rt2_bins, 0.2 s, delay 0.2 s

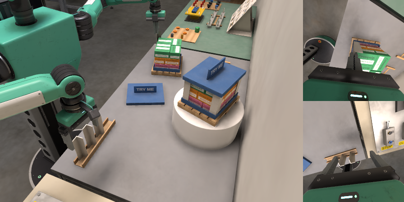R 501 -192 225, 0 0 -100, 4 -100 0, 103. L 261 659 190, 9 -3 -100, 92 40 7, 2. Base. Camera 935 -477 778, -40 64 -66, 85 53 0

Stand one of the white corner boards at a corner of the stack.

0 128 128 128 128 128 128 15 130 126 127 128 128 128 255 128 128 128
